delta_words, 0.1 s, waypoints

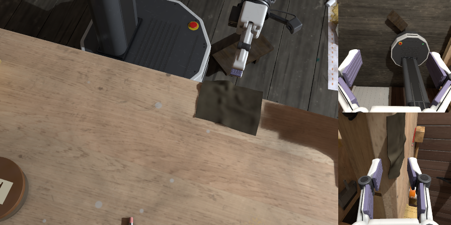R 144 666 425, -29 26 -92, -8 -97 -25, 40. L 614 308 984, 0 100 0, -30 0 -95, 96. Camera 1558, 0 90 43, 100 0 0

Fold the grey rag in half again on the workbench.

R right 1 down 1 near 2 cw 1 L right 0 tipaway 0
